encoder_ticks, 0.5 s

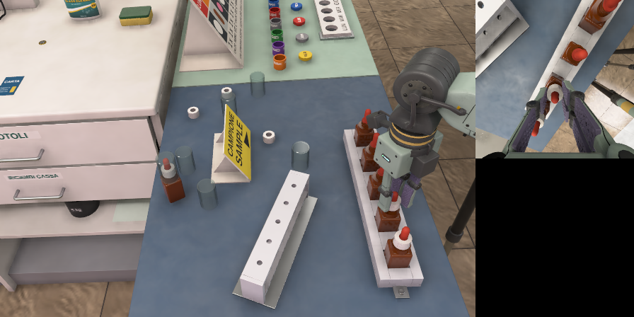R joints -105 105 59 134 58 100 26, 469 155 104, 0 0 -100, -88 -47 0, 25. Torso joints 620. Base. Camera 697 639 715, 5 -70 -71, -100 1 -8
858,3242,2724,3573,2706,3185,2339,25,620,0,0,2048

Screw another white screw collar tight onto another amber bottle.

869,3223,2720,3573,2714,3202,2590,23,618,0,0,2048
